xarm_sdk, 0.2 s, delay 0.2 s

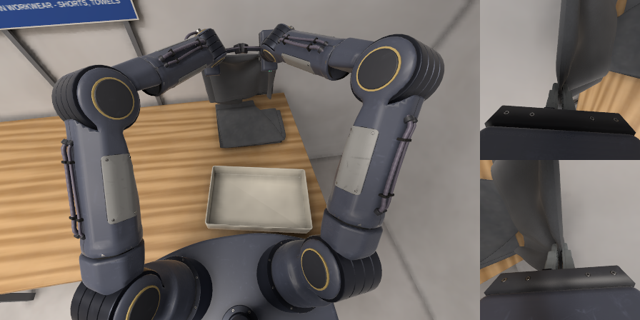R 738 -187 332, 78 0 -63, 63 -1 78, 7. L 739 -7 331, 77 0 -63, -63 1 -77, 6. Base. Head -8 58. Camera 43 -11 778, 52 -7 -85, -14 -99 0
right.set_servo_cartesian([738.4, -186.6, 331.7, 128.8, -0.1, 89.7])
right.set_gripper_position(57)
left.set_servo_cartesian([739.4, -7.2, 331.0, -129.3, 0.2, -90.4])
left.set_gripper_position(50)
base.move(0.0, 0.0, 0.0)
head.move(-8.0, 58.0)

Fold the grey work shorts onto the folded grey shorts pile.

right.set_servo_cartesian([775.3, -219.0, 324.7, 124.9, -0.1, 89.7])
right.set_gripper_position(40)
left.set_servo_cartesian([776.5, -39.4, 323.9, -125.0, 0.0, -90.3])
left.set_gripper_position(37)
base.move(0.1, -0.3, 0.0)
